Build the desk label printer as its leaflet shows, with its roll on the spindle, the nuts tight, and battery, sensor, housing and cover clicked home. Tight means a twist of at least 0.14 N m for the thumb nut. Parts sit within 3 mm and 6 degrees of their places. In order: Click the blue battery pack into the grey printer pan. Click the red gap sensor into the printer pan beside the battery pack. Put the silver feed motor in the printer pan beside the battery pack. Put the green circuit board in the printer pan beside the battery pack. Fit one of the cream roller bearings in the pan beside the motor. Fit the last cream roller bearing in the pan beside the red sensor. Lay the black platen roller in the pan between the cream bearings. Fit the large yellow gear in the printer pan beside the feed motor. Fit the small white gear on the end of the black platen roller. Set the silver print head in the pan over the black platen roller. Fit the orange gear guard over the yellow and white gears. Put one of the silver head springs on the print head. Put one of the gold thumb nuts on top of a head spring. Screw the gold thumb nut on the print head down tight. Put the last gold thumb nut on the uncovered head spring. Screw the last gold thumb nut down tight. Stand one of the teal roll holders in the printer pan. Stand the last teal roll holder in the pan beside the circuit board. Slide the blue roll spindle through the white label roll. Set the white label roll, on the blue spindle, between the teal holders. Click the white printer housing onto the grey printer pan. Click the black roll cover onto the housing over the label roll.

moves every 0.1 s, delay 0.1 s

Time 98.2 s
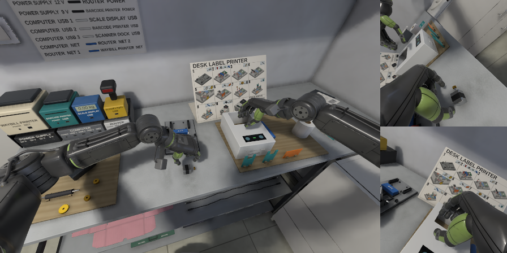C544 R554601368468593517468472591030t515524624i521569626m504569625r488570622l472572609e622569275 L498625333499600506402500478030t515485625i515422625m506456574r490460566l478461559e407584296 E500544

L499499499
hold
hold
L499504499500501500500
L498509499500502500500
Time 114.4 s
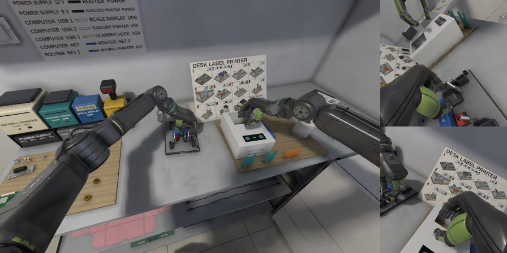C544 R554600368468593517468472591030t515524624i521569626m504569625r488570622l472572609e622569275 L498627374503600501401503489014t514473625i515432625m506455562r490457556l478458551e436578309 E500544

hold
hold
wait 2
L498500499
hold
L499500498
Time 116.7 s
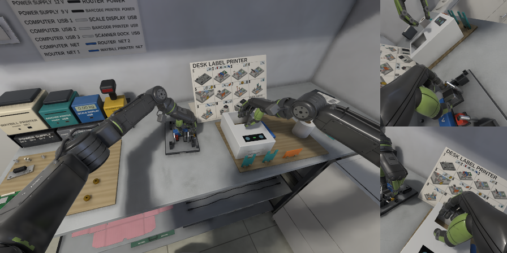C544 R554600368468593517468472591030t515524624i521569626m504569625r488570622l472572609e622569275 L498627374503600501401503489014t514473625i515432625m506455562r490457556l478458551e435578309 E500544

L499499499
hold
hold
hold
hold
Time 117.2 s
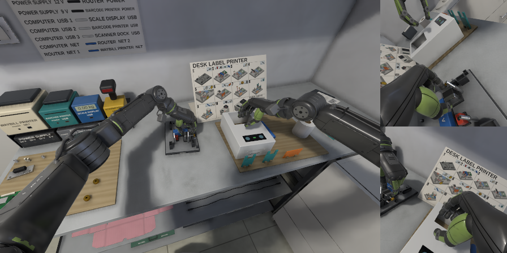C544 R554600368468593517468472591030t515524624i521569626m504569625r488570622l472572609e622569275 L498627373503600501401503489014t514473624i515432625m506455562r490457556l478458551e436578309 E500544

hold
hold
L499499498500499499500
L499498498500497499500
L499498498499496500500
L499498498499496500500t504478494
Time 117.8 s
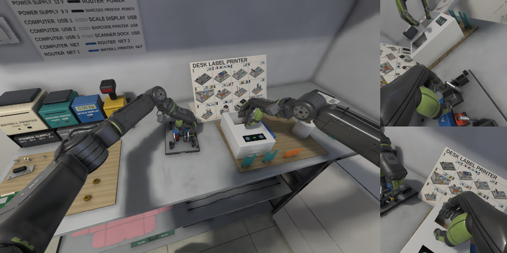C544 R554600368468593517468472591030t515524624i521569626m504569625r488570622l472572609e622569275 L498627373504600501401504487014t514473624i515432625m506455562r490457556l478458551e434579308 E500544

hold
L499498499
hold
hold
hold
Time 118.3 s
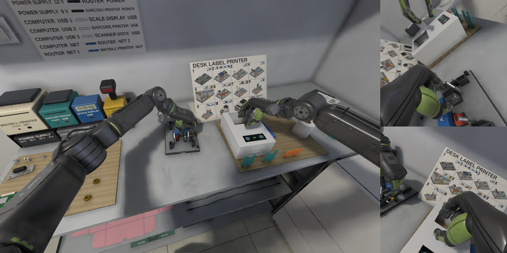C544 R554600368468593517468472591030t515524624i521569626m504569625r488570622l472572609e622569275 L498627373504600500401503484015t515473625i515432625m506455562r490457556l478458551e434579308 E500544

hold
L499498499501501500500
L499498500501503500500
L499498500500503501500
hold
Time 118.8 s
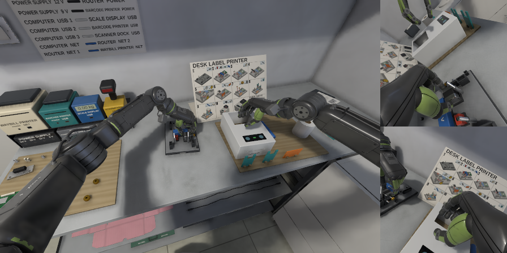C544 R554600368468593517468472591030t515524624i521569626m504569625r488570622l472572609e622569275 L498627373504600500401504486014t515473625i515432625m506455562r490457556l478458551e434579308 E500544

L499499499
L499501499
L499503498t501478493
L499505498
L499499499
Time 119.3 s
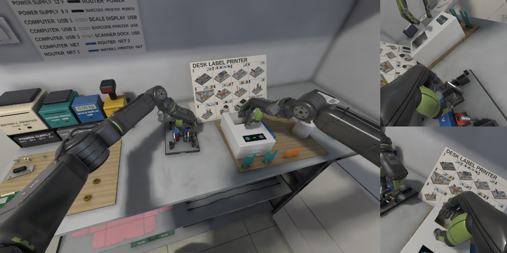C544 R554600368468593517468472591030t515524624i521569626m504569625r488570622l472572609e622569275 L498627374503600500401503487014t515473625i515432625m506455562r490457556l478458551e435578309 E500544

hold
L499499499
hold
hold
hold
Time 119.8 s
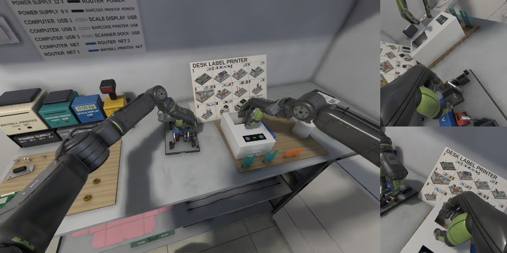C544 R554600368468593517468472591030t515524624i521569626m504569625r488570622l472572609e622569275 L498627374502600500401502487014t515473625i515432625m506455562r490457556l478458551e435578309 E500544

hold
L499499498
hold
L498499498
L498500498
L499502498
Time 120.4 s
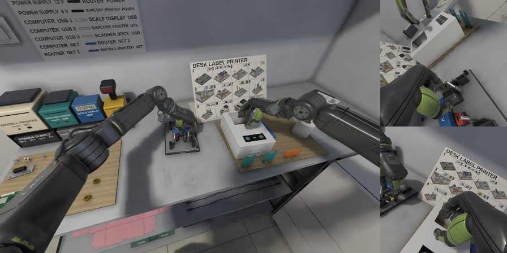C544 R554600368468593517468472591030t515524624i521569626m504569625r488570622l472572609e622569275 L498627373503600500401503487014t514473625i515432625m506455562r490457556l478458551e435579309 E500544

L499504499
L499506499
L499499499
hold
hold
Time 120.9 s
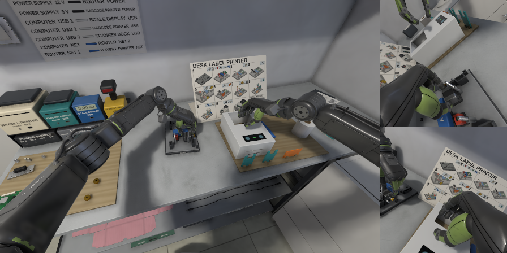C544 R554600368468593517468472591030t515524624i521569626m504569625r488570622l472572609e622569275 L498627374502600500401502487014t514473624i515432625m506455562r490457556l478458551e435579309 E500544

hold
hold
hold
hold
L499499498
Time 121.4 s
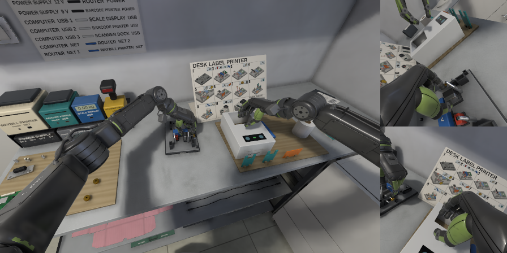C544 R554600368468593517468472591030t515524624i521569626m504569625r488570622l472572609e622569275 L498627373502600500401502487014t515473625i515432625m506455562r490457556l478458551e435579309 E500544

L500499498
hold
L500500499
hold
L499500499
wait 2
L499501499
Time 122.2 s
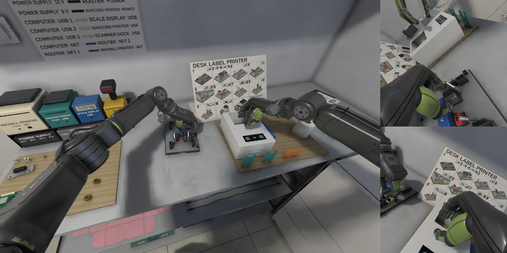C544 R554600368468593517468472591030t515524624i521569626m504569625r488570622l472572609e622569275 L498627373502600500401502487014t515473625i515432625m506455562r490457556l478458551e435579309 E500544

L499503499
L499506499
L499508499
L499499499
Li503519494
L499499500
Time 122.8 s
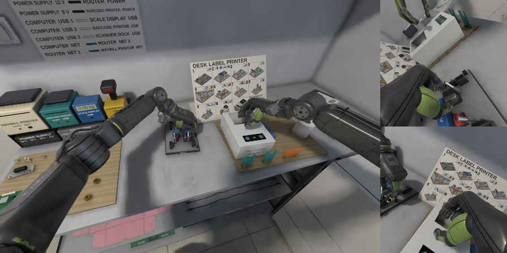C544 R554600368468593517468472591030t515524624i521569626m504569625r488570622l472572609e622569276 L498628374503600500401503487015t515474625i515433624m506455562r490457556l478458551e435579309 E500544

hold
hold
hold
hold
L499501499
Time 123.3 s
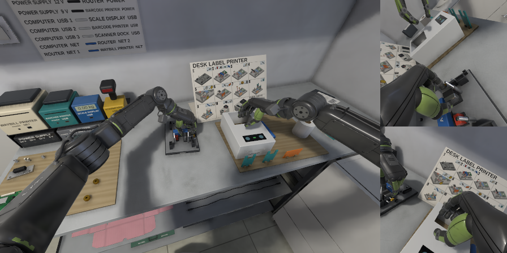C544 R554600368468593517468472591030t515524624i521569626m504569625r488570622l472572609e622569275 L498628373503600500401503487015t515474625i515433625m506455562r490457556l478458551e435579308 E500544

L499503499
L499504499
L499503499
hold
hold
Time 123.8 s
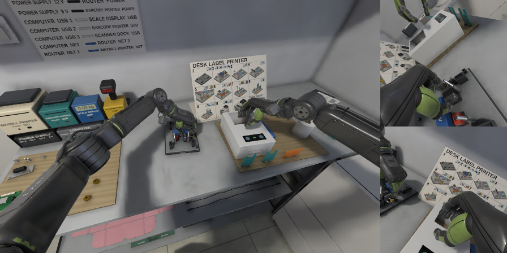C544 R554600368468593517468472591030t515524624i521569626m504569625r488570622l472572609e622569275 L498629373503600500401503487015t515474625i515433625m506455562r490457556l478458551e436580308 E500544

Lt501485496i502513497
Lt500497499i500503499
Lt500502500i500499500
Lt500504500i500497500
Lt500504500i500496500
hold
L500499498t500503500i500499500m500501503r500501502l500501501
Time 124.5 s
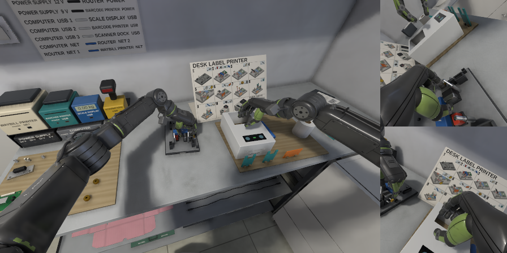C544 R554600368468593517468472591030t515524624i521569626m504569625r488570622l472572609e622569275 L498630373503600500401503487020t515477625i515429625m506455562r490457556l478458551e436580308 E500544

Lm500501505
L499498498l500501501
L499494499r500500502l500500501
L499489499l501500501
L499482499m500500503r500501505l500500503
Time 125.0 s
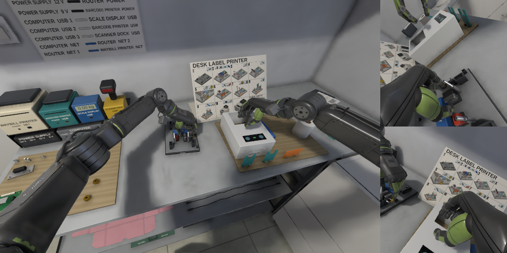C544 R554600368468593517468472591030t515524624i521569626m504569625r488570622l472572609e622569275 L498628373503600500401503487023t514480625i515428625m506456567r490458558l478459552e435580308 E500544

L497477499500501500500i500499501m500500505l500500503
L494474497500502500500m500500505r500500503l501502505
L488475494499504500500m500500502r500500502
L479479490498507499500m500500502r500500502l500500502
L470484486497510499500t501498500i501503500m500500502r500501503l500500502
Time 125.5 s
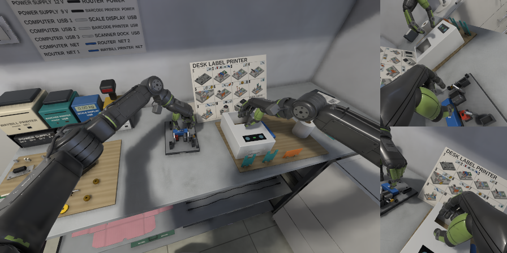C544 R554600368468593517468472591030t515524624i521569626m504569625r488570622l472572609e622569275 L494616372503600499400502492023t514480625i515427626m506457572r490459563l479461558e432575309 E500544

L461490481496513500500t501492499i501509499m500500501r500501501l500500501
L455493479496515500500t500498500i500503500m500500501r500501502l501501502e476496493
L452496477497515500500t501490498i501510498m500500499r500500499l501500500e474497493
L451497476497513501500t500501500i500498500m500500501r500500501l500500501e473498491
L451498476496512501500t500501500
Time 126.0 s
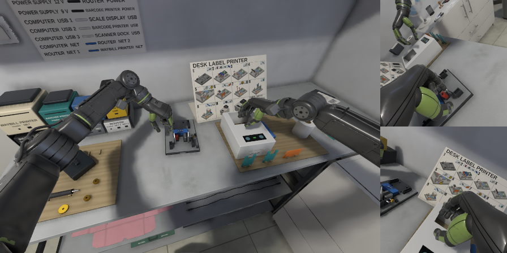C544 R554600368468593517468472591030t515524624i521569626m504569625r488570622l472572609e622569275 L472612361502600493401503516012t515473624i516435625m506457573r490460565l479461559e419574306 E500544

L451498476496512501500
L451498476497512501500
L451498476497511501500i499500500
L451499476497511501500
L451499476497511501500e478493487
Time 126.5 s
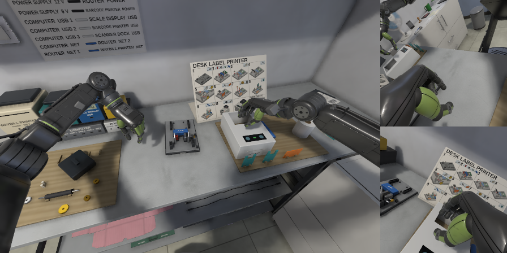C544 R554600368468593517468472591030t515524624i521569626m504569625r488570622l472572609e622569275 L448611350498599488406502535017t515476624i515431625m506457574r490460566l478461560e404574298 E500544

L451499477497511502500e477485486
L452499477497510502500e477480485
L452499476497510501500e479481485
L452500476498510502500e481483485
L452500477498510502500e483481484
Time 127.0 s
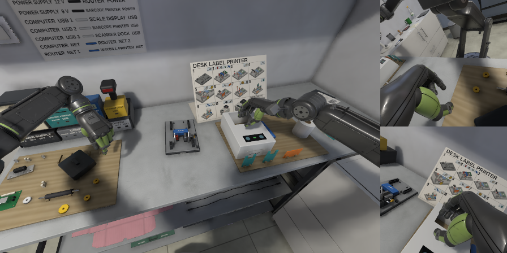C544 R554600368468593517468472591030t515524624i521569626m504569625r488570622l472572609e622569275 L418612336493598484416503555017t515476624i515431625m506457574r490460566l478461560e391566289 E500544

L452501476498511502500e485484485
L452501476498511502500e487487485
L453502477498510502500e489485487
Re499501501 L453502477498510503500e491482489
L453503477498511503500e492484490
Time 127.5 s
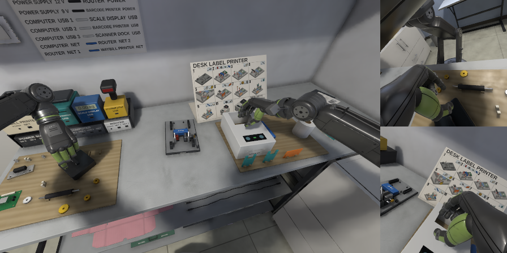C544 R554600368468593517468472591030t515524624i521569626m504569625r488570622l472572609e622569275 L391613323486597482429503570017t515476624i515431625m506457574r490460566l478461560e382557280 E500544

Re499499502 L453504477498512503500e493488490
L454506476498512503500e494492489
L454507476498513503500
L455509477499514504500
L457514477498514504500
